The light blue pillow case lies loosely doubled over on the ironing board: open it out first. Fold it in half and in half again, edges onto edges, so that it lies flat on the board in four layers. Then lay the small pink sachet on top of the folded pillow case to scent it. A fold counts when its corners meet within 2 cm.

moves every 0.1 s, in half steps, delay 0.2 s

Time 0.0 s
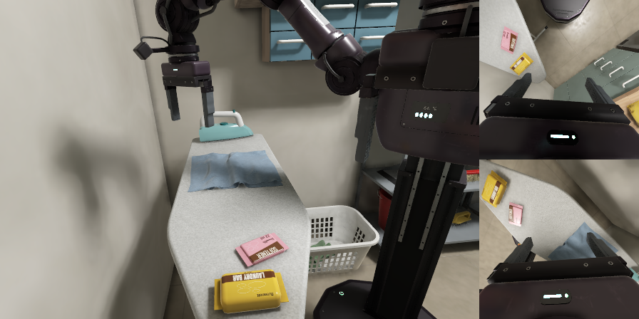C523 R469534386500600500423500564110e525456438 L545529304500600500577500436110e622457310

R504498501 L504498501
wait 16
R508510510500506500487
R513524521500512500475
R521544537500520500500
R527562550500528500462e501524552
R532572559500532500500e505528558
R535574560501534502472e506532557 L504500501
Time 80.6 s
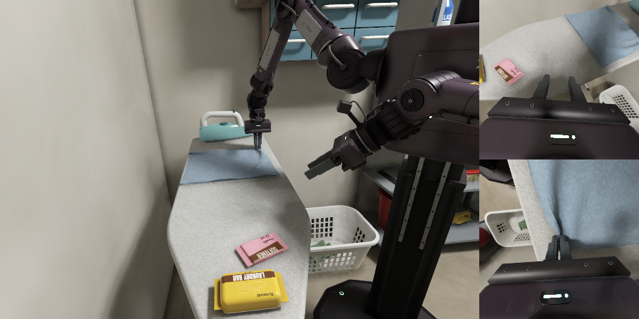C523 R514596502500600501400500491004e541462466 L539567384430564530539500592038e610523290

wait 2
R497494497 L507490489
R492482496 L515480474
R493462498 L523468454
R491444497 L532456437
R478436497 L536448425
R461436496 L537448422
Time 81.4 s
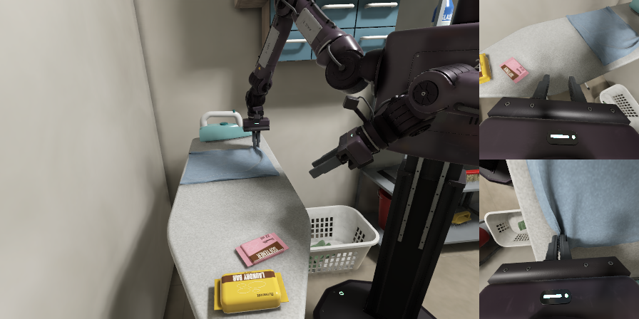C523 R512592502500600500400500491004e543460464 L541563378430565530539500592038e615521286

R441440494 L532452420499498498500
R426444493 L527456417499496496500
R419444491 L524458414499494496500
R419446491 L524460414499494496500
R418458489 L526462415497494497500
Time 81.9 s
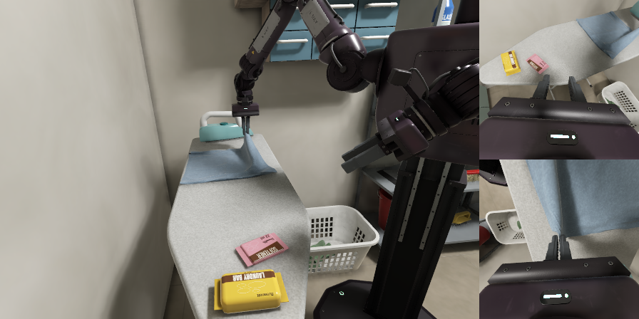C523 R499576500500600500400500491004e544454458 L549550356430565529538500593038e638514274

R418476489 L525466422499494496500
R417502490 L518474441
R413526491 L510484461499498498500
R413540491 L504492482
R415544491
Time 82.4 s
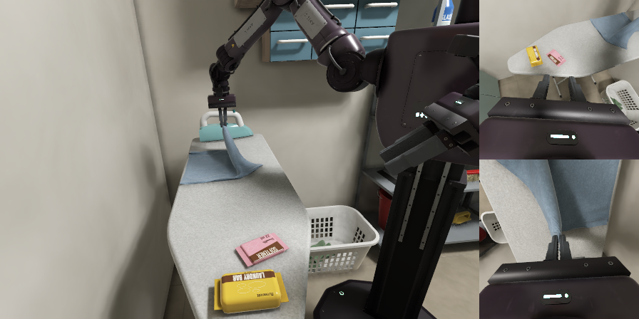C523 R476567497500600500400500491004e535458456 L555541335431568525533499594038e658510271

R423546492
R436548492
R451548493
R465546497
R477542499
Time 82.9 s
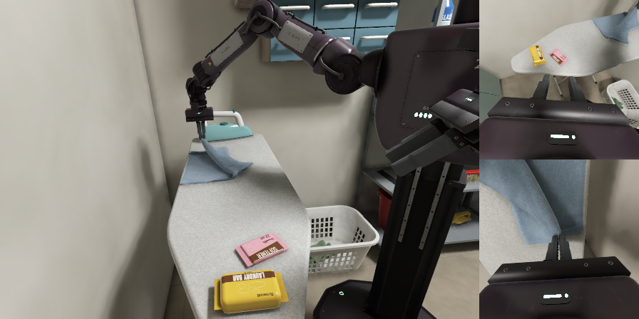C523 R453580495501600500400501491004e519475458 L555540333431568524533500595038e660510271

R485536499
R493524498
R499512498
R502502499
hold
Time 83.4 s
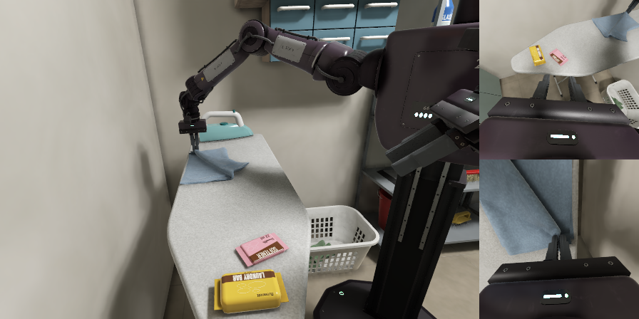C523 R447591494500600500400500491004e514487458 L555540333431568524533500595038e660510271

hold
R503498501500500500510
R503498501500500500509
R504498499
R504498499
hold
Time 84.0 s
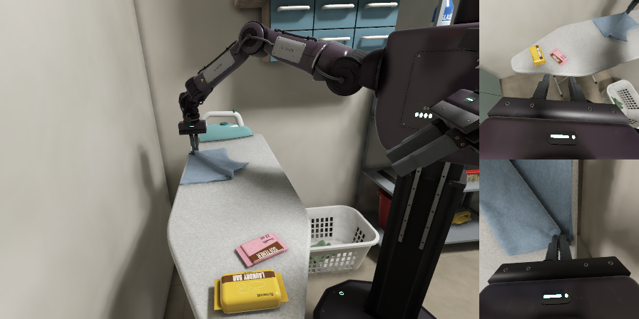C523 R446592494500600500400500491004e513488458 L555540333431568524533500595038e660510271

hold
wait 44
R502498499500500500512
hold
hold
hold
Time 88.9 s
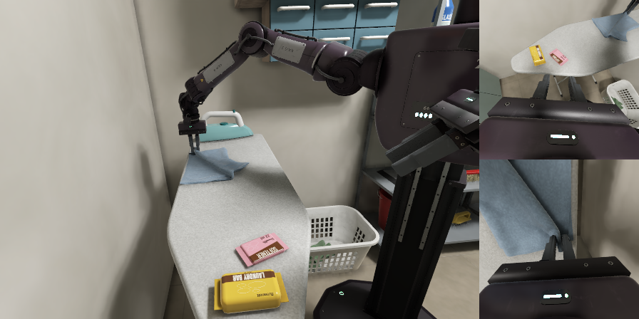C523 R446592494500600500400500491013e513488458 L555540333431568524533500595038e660510271

hold
hold
R504498499500500500513
hold
hold
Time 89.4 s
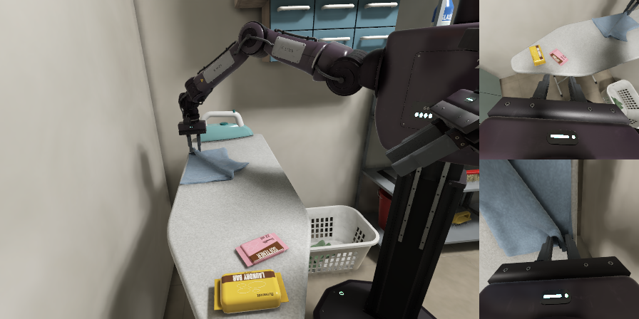C523 R446592494500600500400500491031e513488458 L555540333431568524533500595038e660510271

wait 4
R504492499
R506484498
R509466497
R516452492500500500503
R538448481
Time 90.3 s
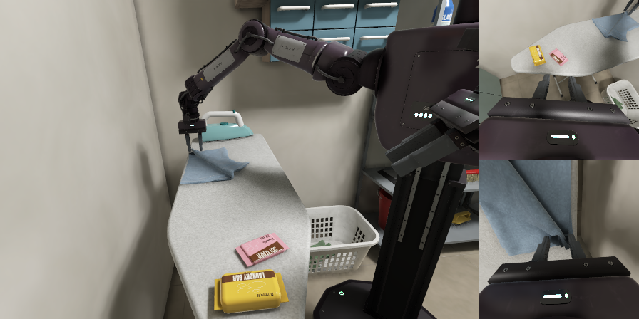C523 R447590493500600500400501491038e513486458 L555540333431568524533500595038e660510271

R561454467500500500504e540424487
R578462457e547422484
R587472452e552428485
R588486449
R587500450
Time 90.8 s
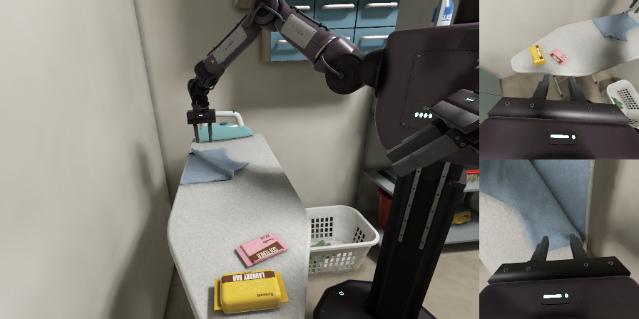C523 R460579485500600501400500491042e523469456 L556540332431568524533500595038e660510271

R585510451
R585514451
R583514451
R579514452e528476490
R562510464e525486498
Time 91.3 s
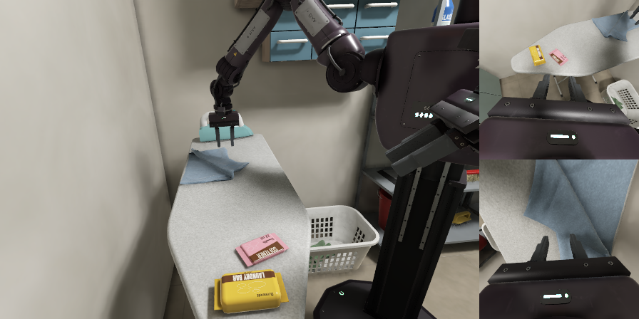C523 R483580471500600500400500491042e536456453 L555540333431568524533500595038e660510271

R542508475e525498519
R521504489e518504521
R508500497
hold
hold
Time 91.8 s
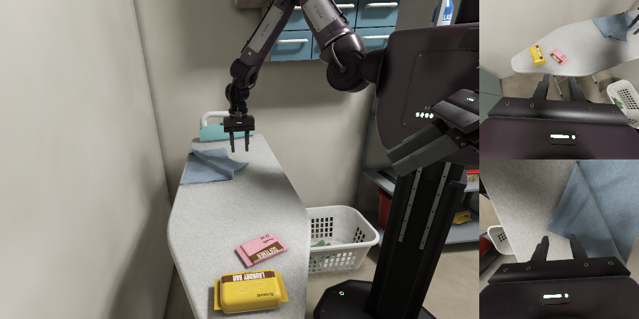C523 R495583464500600500400500491042e544453455 L556540333431568524533500595038e660510271

R512512498500490500497 L504498499
R521530499500482500495
R525540500500478500500
R525542500498478501500
R517536501501486502500
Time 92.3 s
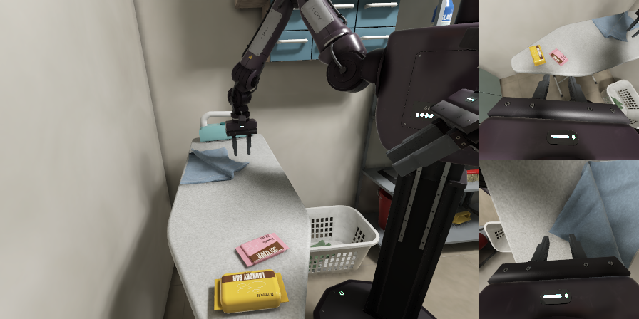C523 R498587464501600500402501482037e542454456 L556540332431568524532500595038e660510271

R508528499
R504522499500500500500
R502516499500500500494
R502510499
R500504500500500500486
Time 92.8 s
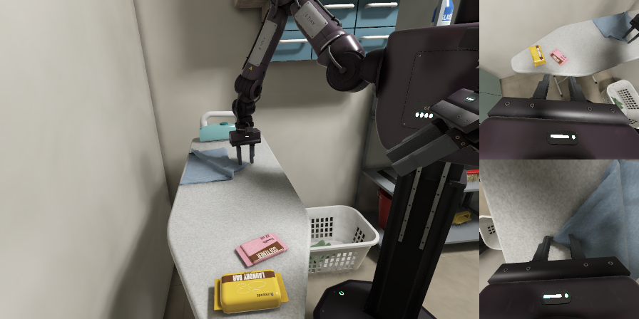C523 R500596464500600500403500474037e537458458 L555540332431568524533500595038e660510271

R496504499
R496504499499500498484
R497504499
R497504499499500498493
R495504497
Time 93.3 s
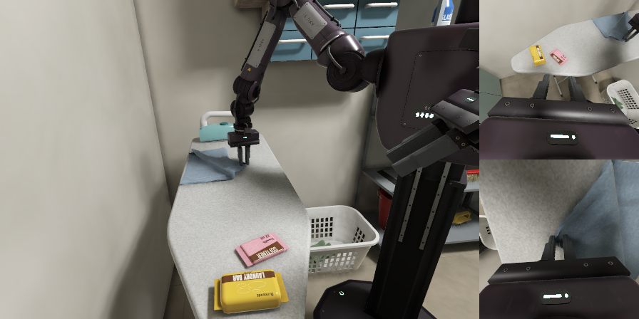C523 R499596463500600500404500473014e536459459 L555540332431568524533500595038e660510271

R496504499
R493504498
R491504497501500502495
hold
R496504499
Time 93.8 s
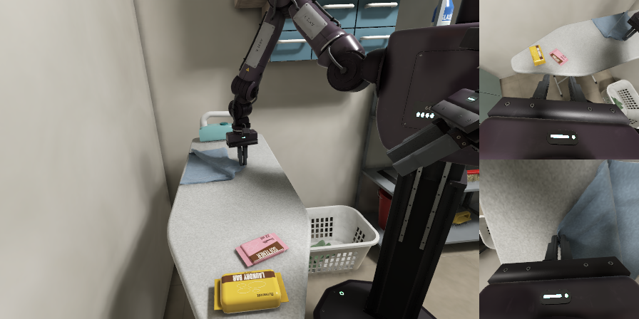C523 R497596463500600500404500473003e535460459 L556540332431568524533500595038e659510271

hold
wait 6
R495494497
R492482496
R492464496
R493446492
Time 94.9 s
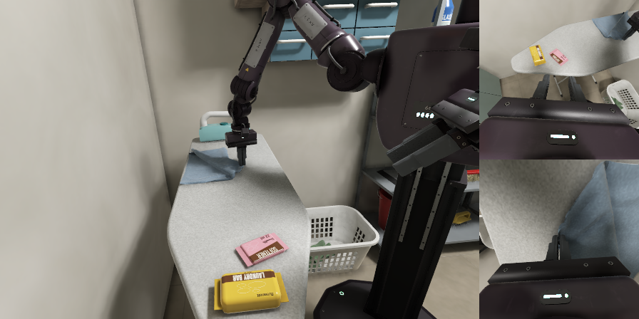C523 R496596462500600501404500473003e535460458 L556540332431568524532500595038e659510271

R485438486500496500500
R472440478499488498500e517482488
R454444469499480498500e511498509
R439448462500476500500e504512524
R433452457500472500500e490524527
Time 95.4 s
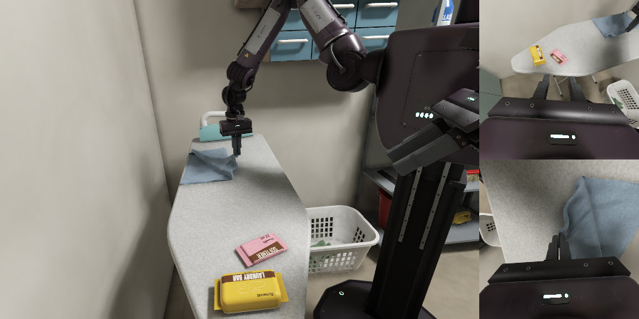C523 R491583459500600500405500469003e541454455 L556539332431568524533500595038e660510271

R434458455500470500500e475530521
R434476455498470501500e458532508
R434496453500470500500e441530486
R432518453500468500500e431532470
R432534455501468502500e429536465
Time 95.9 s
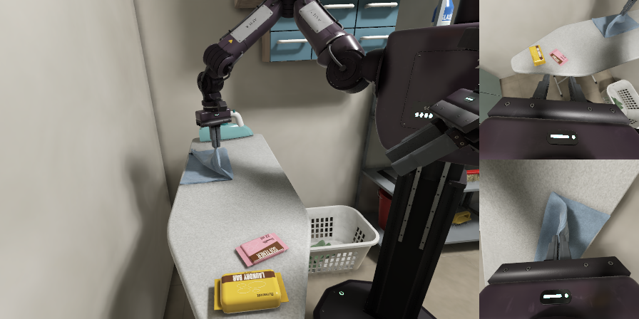C523 R473571447500600500416500446003e537460460 L555540333431568524533500595038e660510271

R437542458501472502500e431540464
R443542462499478503500e438542466
R456544470499486503500
R470544479
R480538485501498502500
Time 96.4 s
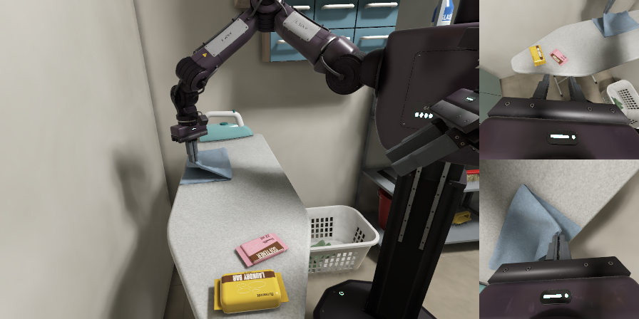C523 R454580435501600500434501425003e519469451 L555540332431568524533500595038e660510271

R489532491
R496522495
R499512496498500501500
hold
hold
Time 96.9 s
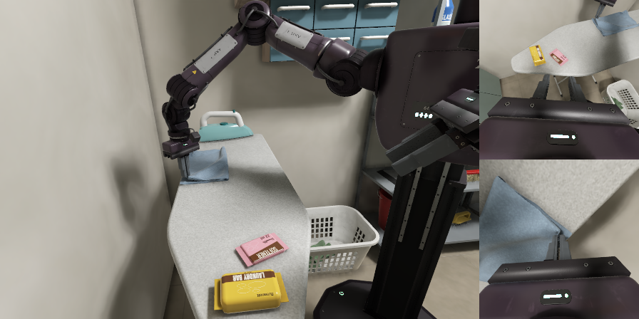C523 R449591431500600501436501423003e512478448 L555540333431568524533500595038e660510271

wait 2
R503498501500500500510
R503498501500500500509
R504498501
R504498501
R504498501500500500512
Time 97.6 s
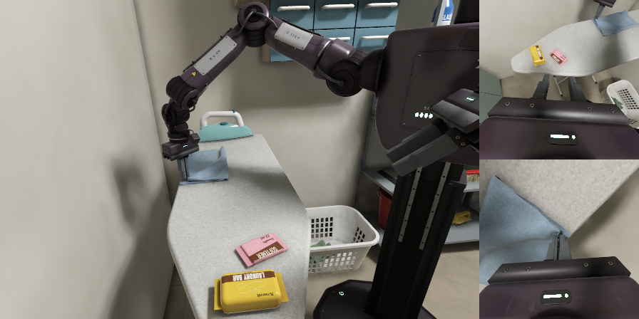C523 R448592431500600500436500423008e511478448 L555540332431568524533500595038e660510271

hold
hold
R503500501
R503500501500500500512
hold
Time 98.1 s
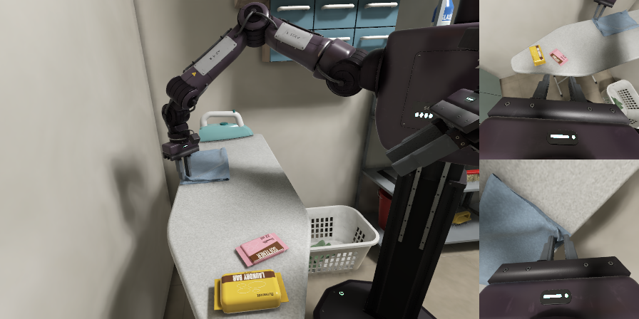C523 R448592431500600500436500423024e511478448 L555540333431568524533500595038e660510271

R504498501
hold
hold
R504496501
R504490501501500502503
R505474503501504502500
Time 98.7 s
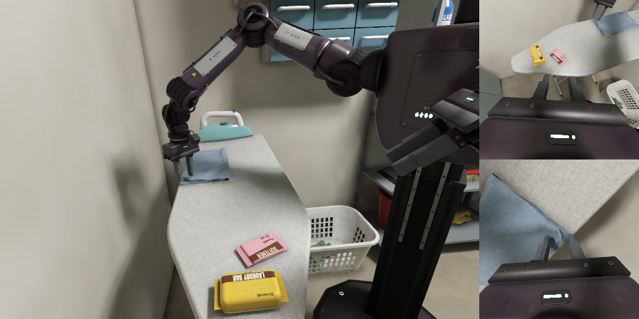C523 R448592431501600500436500423036e511479448 L555540333431568524533500595038e660510271

R506458506500508500504
R506452519500514500500
R507456534500520500500
R508464550500526500500
R509474564500530500500
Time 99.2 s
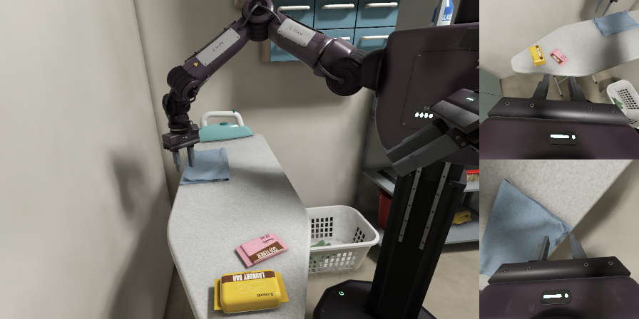C523 R449584434500600500430500429040e515475449 L555540332431568524533500595038e660510271

R509478571500532500500
R508480573500534500503
R504486581500534500500
R502494588500532500500
R500500595502530499500
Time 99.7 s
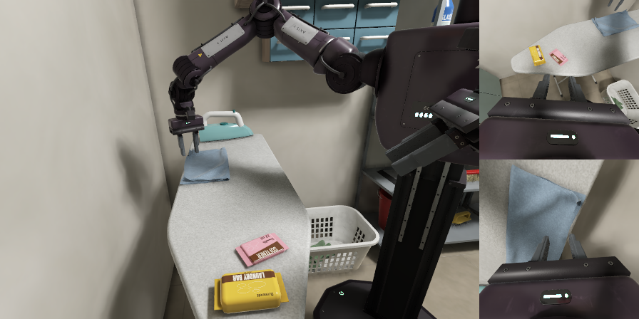C523 R450577453500600500412500453040e521472457 L555540333431568524533500595038e660510271

R500502599502530499500
R497502598500532500500
R498504594500530500500
R499502574501522502500
R501500548501514502500
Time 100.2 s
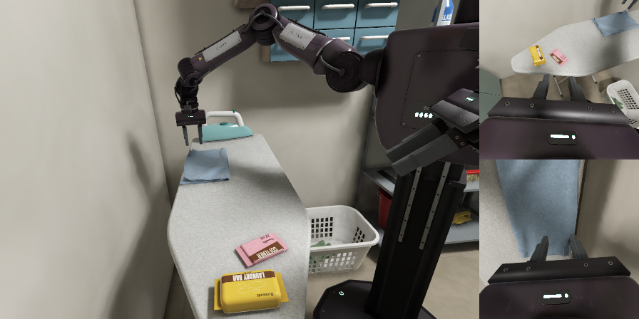C523 R449578479500600500402500481043e521477462 L555540333431568524533500595038e660510271

R503498522502508499500
R503498508
hold
hold
R504510507498500501481
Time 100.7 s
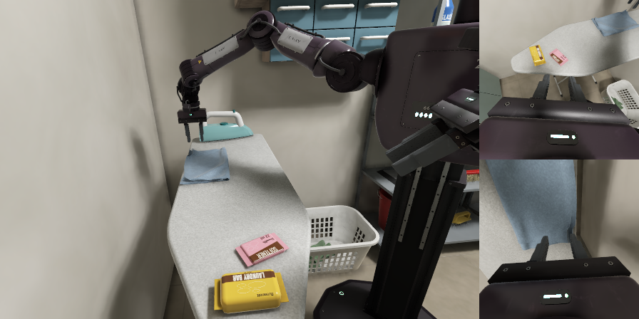C523 R449578488501600500400501491043e520481463 L555540332431568524533500595038e660510271

R506522517498500501465
R506534525
R508540529503500501460
R506540525501500502470
R505536521
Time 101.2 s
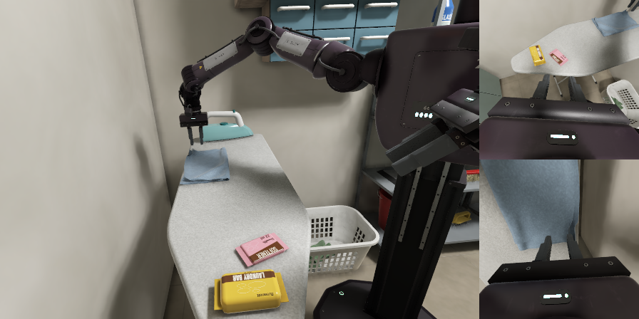C523 R449585492500600500400500491023e519485464 L555540333431568524533500595038e660510271

R503532514500500500500
R497526505
R490516501
R484508501
R481502500
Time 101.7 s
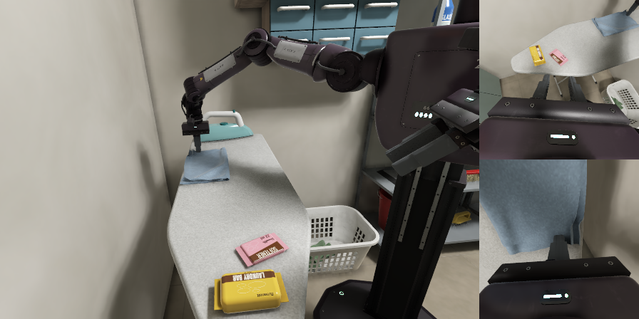C523 R449594496500600500400500491000e516493465 L555540333431568524533500595038e660510271

R480500498
R481498500
R483498499
R485498499
R489498499
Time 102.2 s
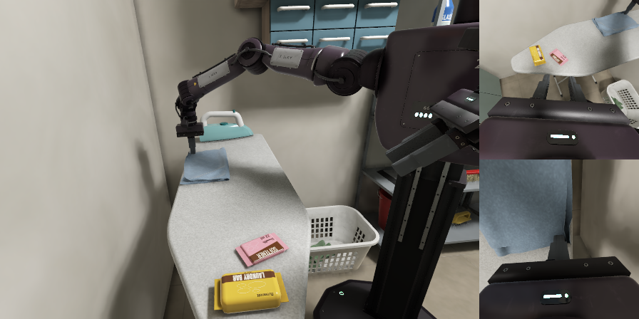C523 R442595496501600500400500491000e512499461 L555540332431568524533500595038e660510271

hold
R502494499
R504482499
R506468498
R513458487
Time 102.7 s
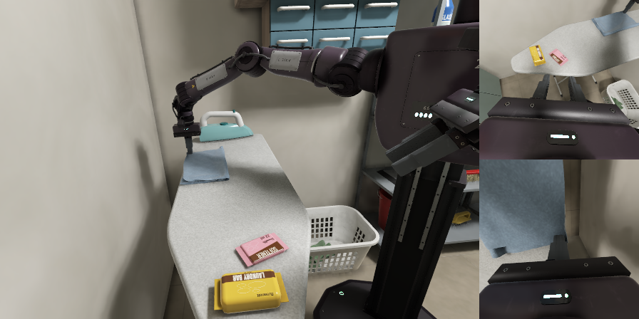C523 R440595496500600500400500491000e509501459 L555540333431568524533500595038e660510271

R518454477
R523460473
R523470475
R516484484
R509494495
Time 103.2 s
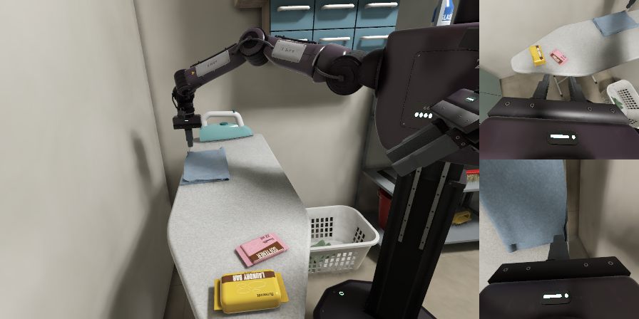C523 R443585491500600500400500491000e513492460 L556540332431568524533500595038e660510271

hold
hold
R522504508
R541510516
R555516526
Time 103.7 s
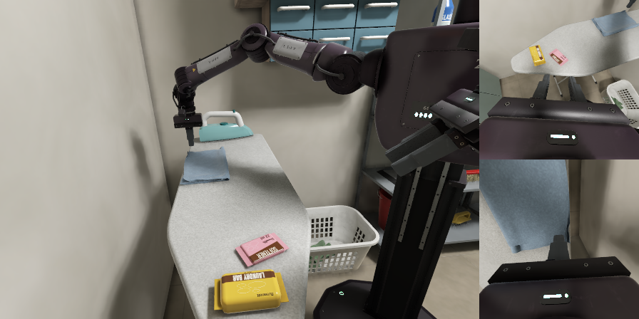C523 R444584490500600500400500491000e514490461 L555540333431568524533500595038e660510271

R563522530
R567526530
R564526527
R551522521
R538516513
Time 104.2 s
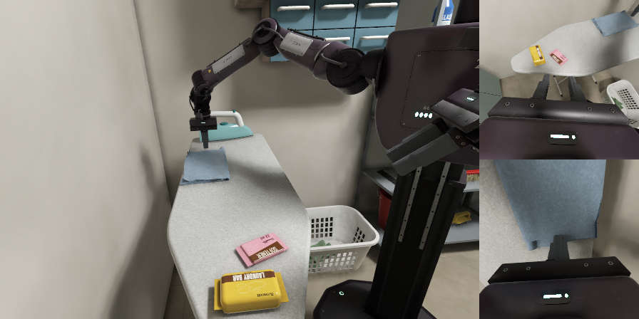C523 R459590498500600500400500491000e524486470 L556540333431568524533500595038e660510271

R530514507
R527510504
R528506503
R528502503
R528498503
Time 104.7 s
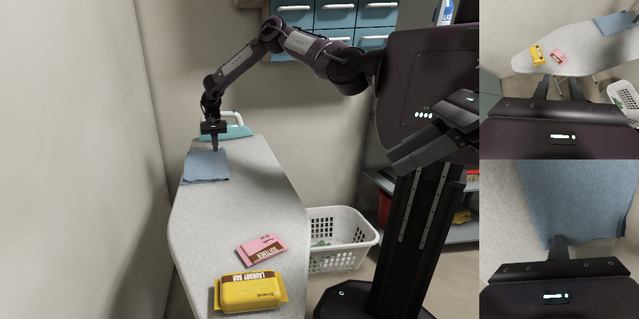C523 R468595500500600500400500491000e530484474 L555540333431568524533500595038e660510271

R528498501
R526498502
R527500504
R522498503
R515496501
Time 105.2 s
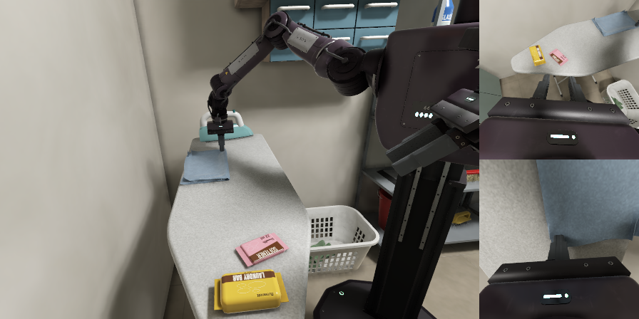C523 R475595501500600500400500491000e534481476 L555540333431568524533500595038e660510271

R509492501
R504486499
R499474498
R495462497
R478462492
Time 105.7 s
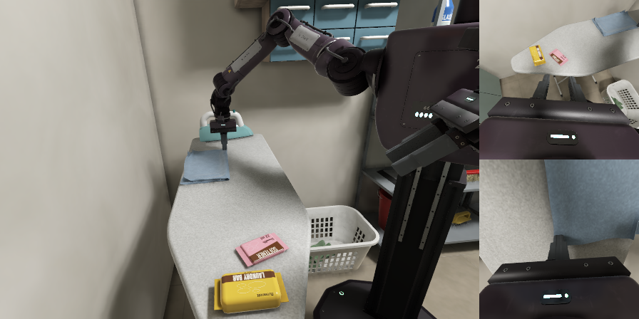C523 R478593501500600500400500491000e537479476 L555540333431568524533500595038e660510271

R460470486
R454478484
R462484487
R481490494
hold
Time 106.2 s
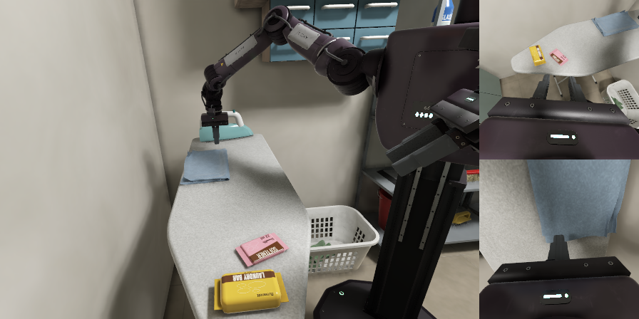C523 R469585498500600500400500491000e534477473 L555540332431568524533500595038e660510271

hold
hold
R499510509
R494524519
R491534524
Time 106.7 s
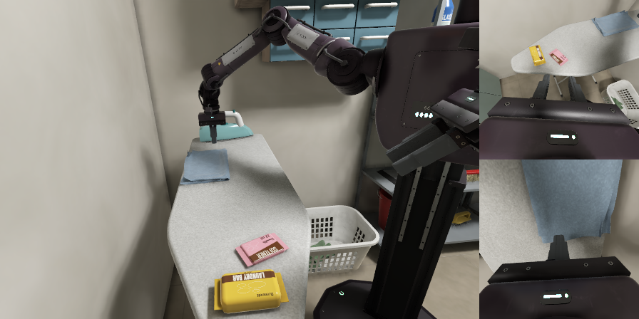C523 R467585498500600500400500491000e532478472 L556540333431568524533500595038e660510271

R491538524
R496532518
R499524509
R503516503
R504510501
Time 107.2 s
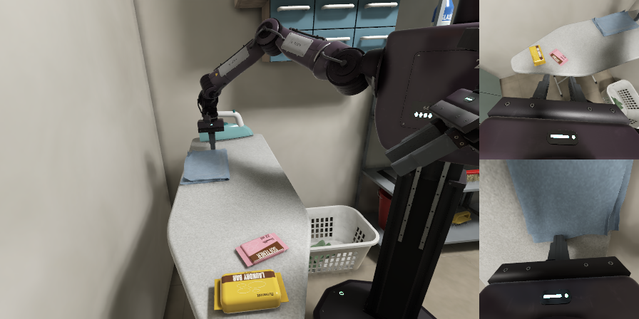C523 R464594504500600500400500491000e527485473 L555540333431568524533500595038e660510271

R508504499
R515500499
R517500501
R515500501
hold
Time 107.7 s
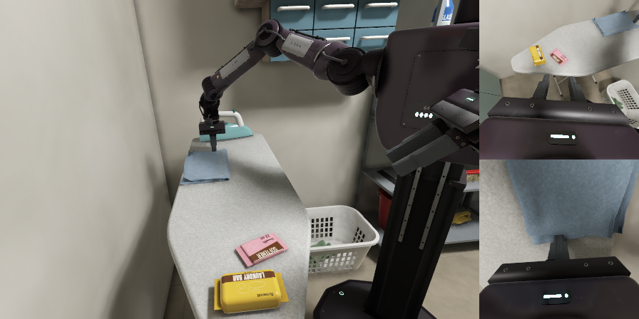C523 R466596503500600500400500491000e527486473 L555540332431568524533500595038e660510271

R506500500
R504500501
hold
R504498501
R502488499
R497478497
R480476492
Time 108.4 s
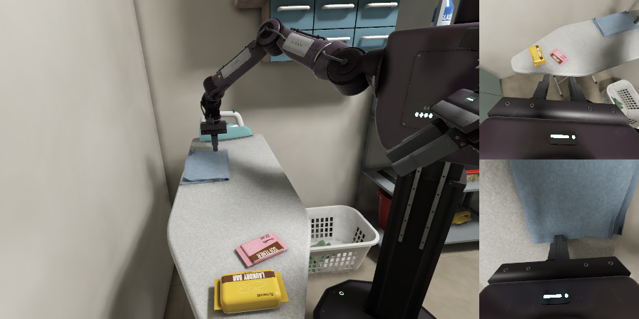C523 R467596504500600500400500491000e528485474 L555540332431568524533500595038e660510271

R462480487
R447490482
R442498477
R454508484
R470514491
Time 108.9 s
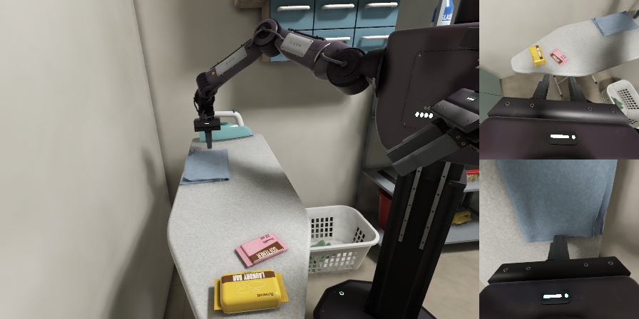C523 R459591501500600500400500491000e524487471 L556540332431568524532500595038e660510271

R477512495
R480508498
R480502498
R478500499
R478498499
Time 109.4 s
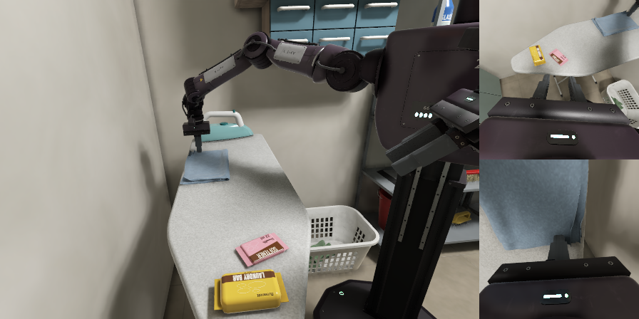C523 R449595498500600500400500491000e516496466 L555540333431568524533500595038e660510271

R481500500
R483498499
R487500498
R493500498
R500500500
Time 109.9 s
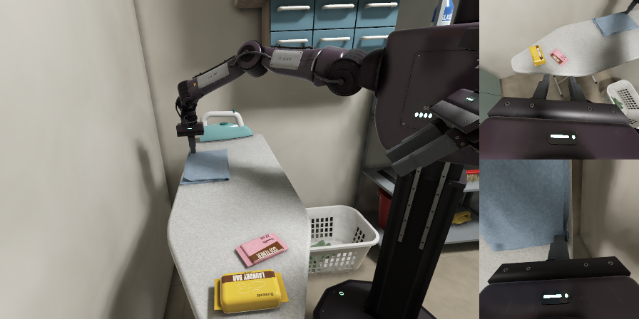C523 R442595498501600500400500491000e511502461 L555540332431568524533500595038e660510271

hold
hold
hold
R504496501
R504484501
R506470498
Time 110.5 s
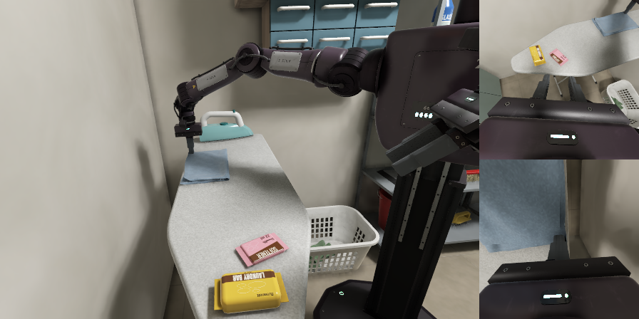C523 R441595498500600500400500491000e510503460 L555540333431568524533500595038e660510271

R511458490
R517454482
R521458476
R525470475
R518484485
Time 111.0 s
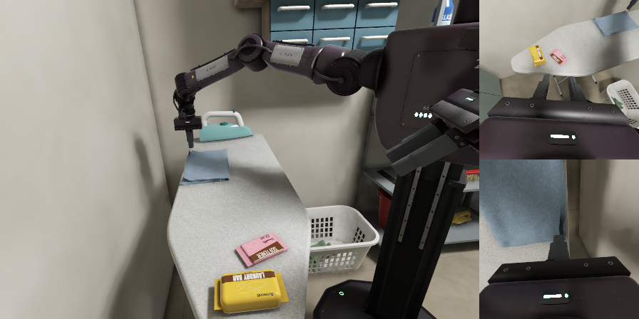C523 R442587495500600500400500491000e512497461 L555540332431568524533500595038e660510271

R509494495
hold
hold
R504496501
hold
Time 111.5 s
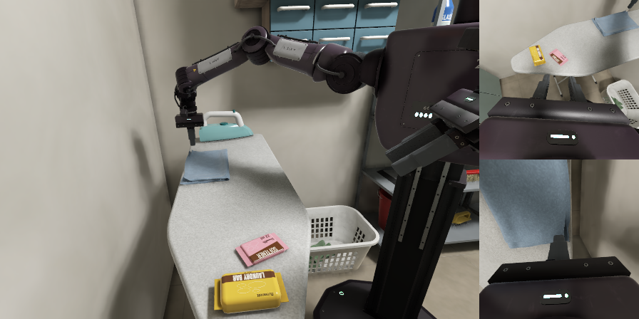C523 R444584493500600500400500491000e515491463 L555540333431568524533500595038e660510271

Re497488491
Re498480488
Re497480486
Re497484486
Re495486485
